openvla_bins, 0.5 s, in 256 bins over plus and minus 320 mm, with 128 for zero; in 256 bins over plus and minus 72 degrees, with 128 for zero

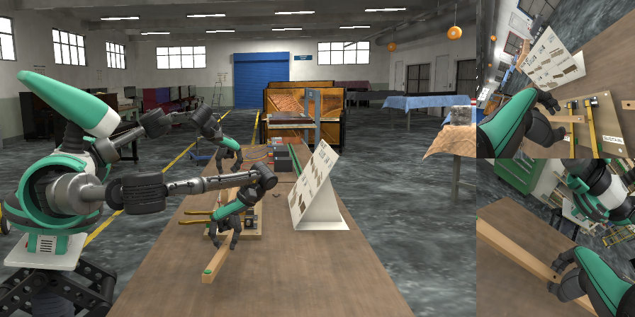R -34 238 1178, 2 98 18, -98 -2 19, 16, tips 15 31 124, 24 62 125, 6 62 125, -10 41 58, -21 40 53. L -35 36 1436, -10 89 44, -89 12 -44, 31, tips 14 -23 124, 23 -70 125, 6 -70 125, -10 -40 66, -21 -39 59. Base. Camera 1376, -2 -98 -18

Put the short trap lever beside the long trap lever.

130 109 141 128 166 135 3 128 128 128 128 128 128 128 128 128 128 128 128 128 128 128 128 128 128 128 128 128 82 128 128 128 128 128 128 128 128 128 128 128 128 128 128 128 128 128 128
